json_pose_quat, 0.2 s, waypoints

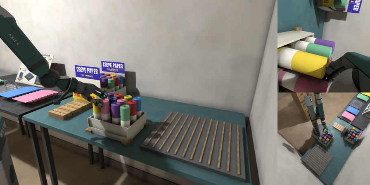R 0 -492 139, -59 -57 -57, 67 -74 5, 35, tips 16 22 125, 21 72 125, 4 72 125. Base. Camera -713 -279 432, 83 -46 -32, -48 -88 0
{"arm": {"position": [0.000, -0.492, 0.139], "rotation": [0.187, 0.831, 0.308, -0.423], "gripper": 0.035, "thumb": [0.016, 0.022, 0.125], "index": [0.021, 0.072, 0.125], "middle": [0.004, 0.072, 0.125]}, "base": [0.000, 0.000, 0.000]}

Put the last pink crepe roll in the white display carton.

{"arm": {"rotation": [0.183, 0.834, 0.311, -0.418], "gripper": 0.020, "thumb": [0.016, 0.028, 0.124], "index": [0.021, 0.067, 0.124], "middle": [0.004, 0.069, 0.124]}, "base": [-0.001, 0.000, -0.001]}
